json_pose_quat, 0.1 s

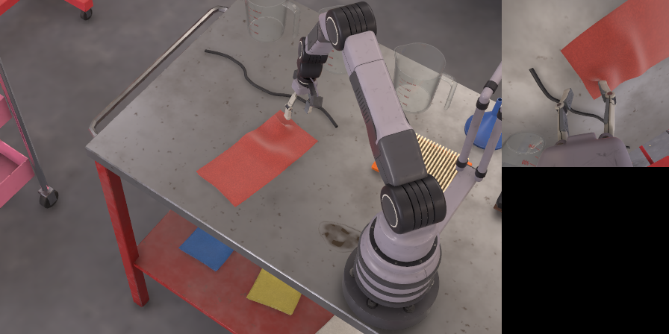R 412 -250 59, 5 15 -99, 44 89 16, 45. Camera -248 838 1656, 34 -46 -82, -81 -59 -1
{"arm": {"position": [0.412, -0.250, 0.059], "rotation": [0.009, 0.226, 0.971, 0.078], "gripper": 0.045}}

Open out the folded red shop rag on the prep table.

{"arm": {"position": [0.431, -0.214, 0.069], "rotation": [0.005, 0.377, 0.924, 0.061]}}
